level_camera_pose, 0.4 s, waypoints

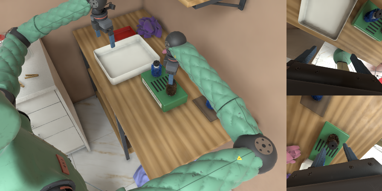R 110 776 728, 0 100 0, -32 0 -95, 55. L -214 661 887, 0 100 0, 67 0 -74, 110. Camera 974, -3 78 62, 100 4 0
R527694432500600500468500405055 L447665472500600500567500426110

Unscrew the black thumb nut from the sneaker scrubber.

R528703433501600500468500405055
